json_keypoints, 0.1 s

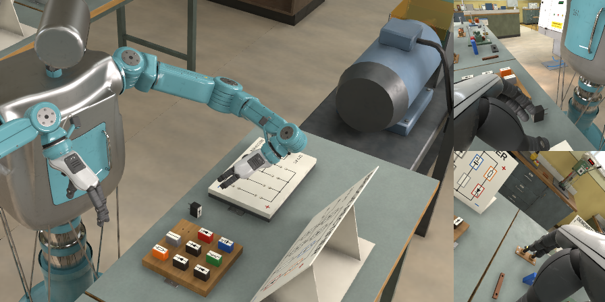R 402 -180 304, 0 0 -100, 100 0 0, 96, tips 15 -12 123, 21 106 124, 4 106 125. L 414 303 116, -63 -4 -77, -8 100 1, 37, tips 15 -20 125, 22 -72 125, 4 -72 125. Base. Camera 1324 -829 1297, -50 62 -60, 75 66 5
{"right": {"points": [401.9, -180.3, 424.4, 343.9, -180.4, 304.4, 459.9, -180.4, 304.3], "thumb": [15.1, -11.9, 123.1], "index": [21.2, 105.6, 124.3], "middle": [4.0, 106.2, 125.3]}, "left": {"points": [490.3, 307.6, 208.6, 412.1, 331.6, 116.3, 416.4, 274.7, 115.5], "thumb": [14.7, -20.4, 124.7], "index": [21.5, -72.4, 125.1], "middle": [3.7, -72.4, 125.2]}, "base": [0.0, 0.0, 0.000]}

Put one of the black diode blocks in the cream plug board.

{"right": {"points": [402.2, -180.4, 424.3, 344.1, -180.4, 304.4, 460.1, -180.4, 304.3]}, "left": {"points": [496.2, 259.8, 169.8, 405.9, 283.3, 89.1, 409.1, 226.4, 89.0], "thumb": [15.1, -21.1, 125.0], "index": [21.4, -72.3, 125.3], "middle": [3.7, -72.5, 125.2]}, "base": [-0.1, -0.2, 0.000]}
